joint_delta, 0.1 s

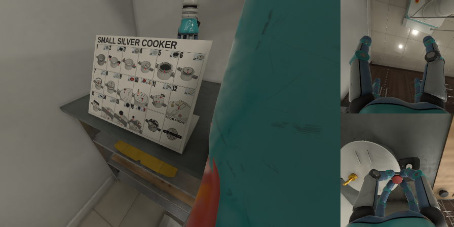R joints 47 107 -66 96 106 -70 -131, 343 -606 188, 1 0 -100, -66 75 0, 20, tips 0 -17 123, 16 0 123, 0 16 123, -17 0 123. L joints 62 81 -70 139 -98 79 -48, 301 298 155, 0 0 -100, -50 -87 0, 126, tips 0 73 123, 73 0 123, 0 -73 123, -73 0 123. Torso joints 508. Base. Head -60 38. Camera 119 -75 295, 39 -68 -62, -87 -50 0

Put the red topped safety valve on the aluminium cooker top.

R502494502503495497507485t500509496i486498493m500486493r514498493 E501500
